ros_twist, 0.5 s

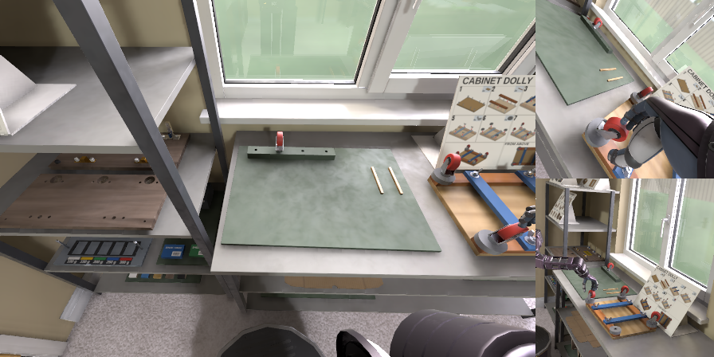R 180 -635 131, 0 0 -100, 100 1 0, 40, tips 12 13 104, 18 66 105, 3 65 105, -11 66 102, -23 68 92. Base. Head -15 49. Camera 124 -24 556, 64 -17 -75, -26 -97 0

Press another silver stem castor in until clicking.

twist: {linear: {x: 0.000, y: 0.001, z: -0.022}, angular: {x: 0.00, y: 0.00, z: 0.00}}
gripper: {position: 0.040}
thumb: {thumb_x: 0.000, thumb_y: 0.000, thumb_z: 0.000}
index: {index_x: 0.000, index_y: 0.000, index_z: 0.000}
middle: {middle_x: 0.000, middle_y: 0.000, middle_z: 0.000}
ring: {ring_x: 0.000, ring_y: 0.000, ring_z: 0.000}
little: {little_x: 0.000, little_y: 0.000, little_z: 0.000}
cmd_vel: {linear: {x: 0.000, y: 0.000}, angular: {z: 0.000}}
head: {pan: 0.00, tilt: 0.00}
